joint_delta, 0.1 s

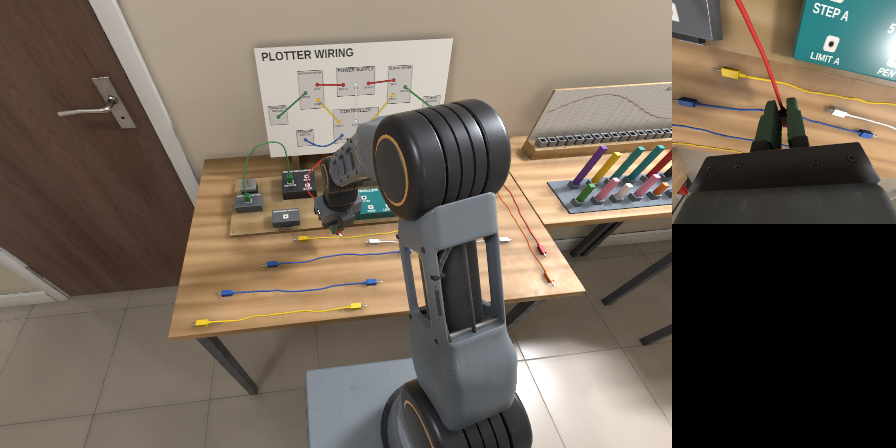R joints -12 29 110 3 33 168, 503 103 74, 12 6 -99, 37 -93 -1, 11. Torso joints 471. Base. Head -7 52. Camera 15 158 693, 62 -7 -78, -11 -99 0

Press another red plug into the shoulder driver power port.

R490486509579369471489 B500500500
